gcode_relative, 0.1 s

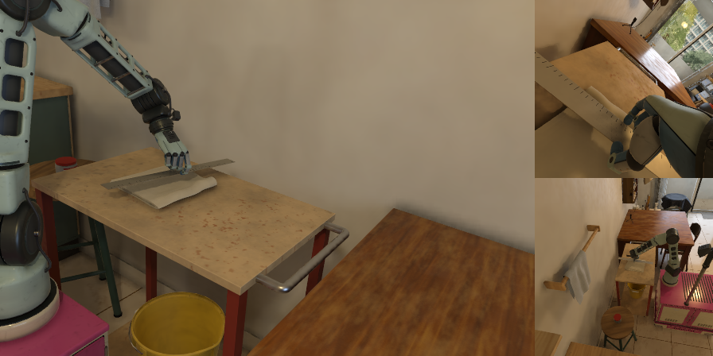R 700 -128 844, 1 0 -100, -14 -99 0, 20, tips 14 16 92, 14 60 92, 5 38 53, -8 36 48, -18 35 43. Camera -99 -902 1304, 79 48 -38, 55 -83 10

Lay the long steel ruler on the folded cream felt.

G91 G1 X-2.7 Y8.5 Z-1.9 A0.0 B0.0 C0.0 S4.6
